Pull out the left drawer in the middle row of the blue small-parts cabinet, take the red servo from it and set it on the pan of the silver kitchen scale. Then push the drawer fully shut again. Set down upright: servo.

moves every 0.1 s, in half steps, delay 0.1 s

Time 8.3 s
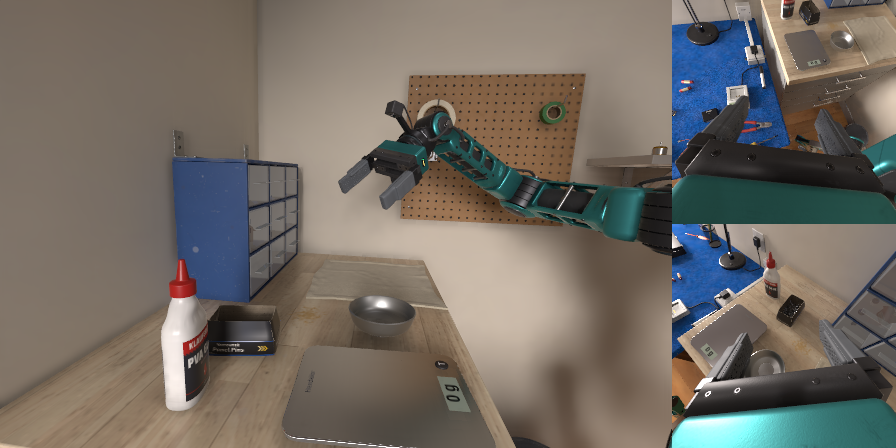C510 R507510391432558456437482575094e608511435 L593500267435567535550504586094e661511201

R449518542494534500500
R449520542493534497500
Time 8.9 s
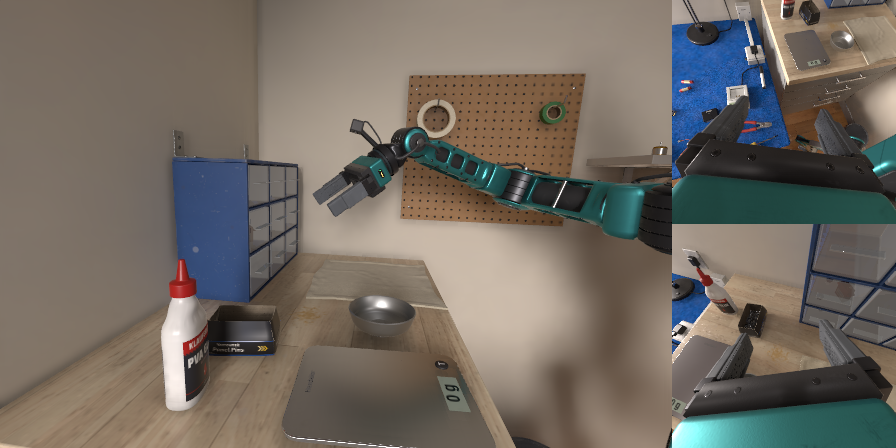C510 R490517405421558481470491595094e602507434 L593500267434567535550504586094e661510201

R450520542493534497500e464502488
R450520542493536497500e458504485
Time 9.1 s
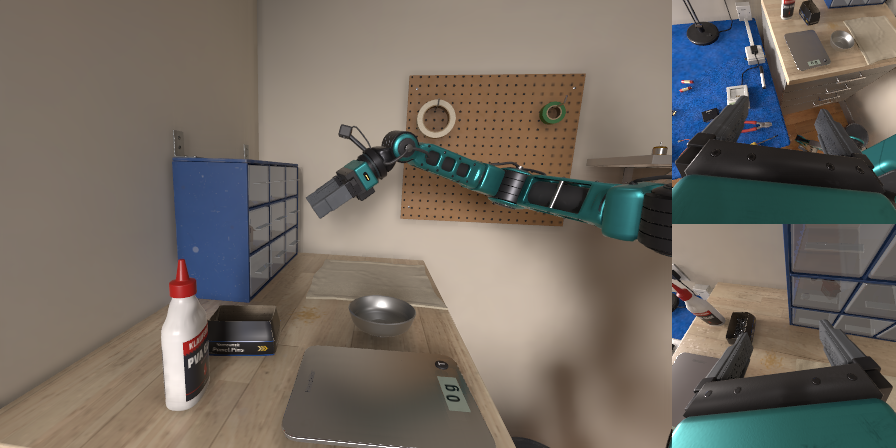C510 R484519410420559489482494598094e598507433 L593500267435567535550504586094e661511201

R453518541494534498500
R458518539494530498500
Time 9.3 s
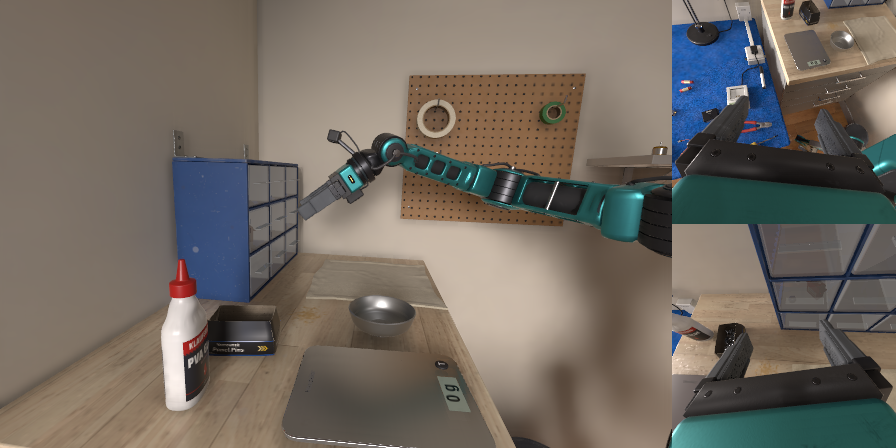C510 R479521415420559498496497600094e594507431 L593500267434567535550504586094e661511201

R468514530496524498500
R479508520498516499500
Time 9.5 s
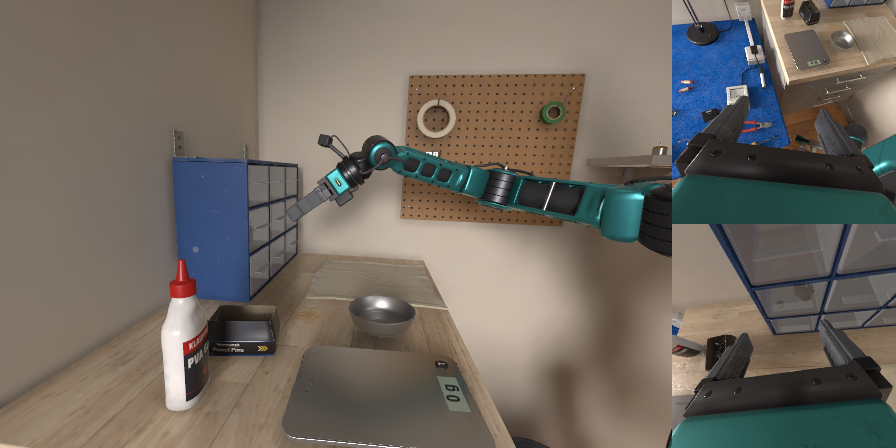C510 R475523418420560504504499600094e589507429 L593500267434567535550504586094e661511201

R487504510498510499500
hold
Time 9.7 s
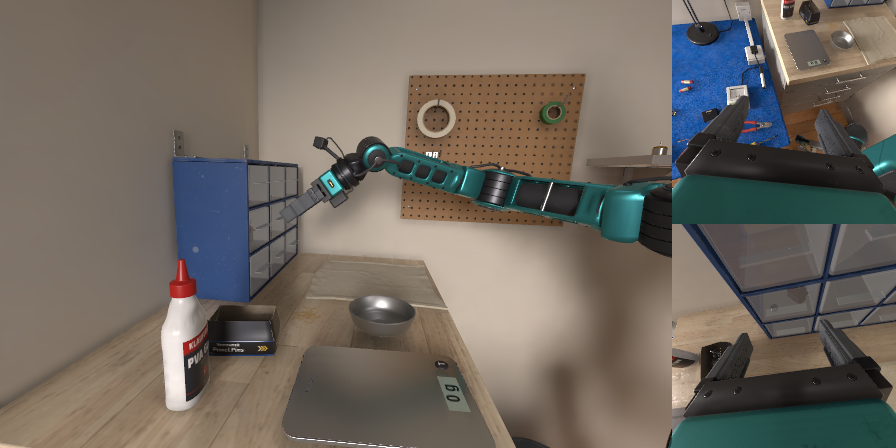C510 R472524421421561509512500599094e587508428 L593500267434567535550504586094e661511201

R499500502
hold
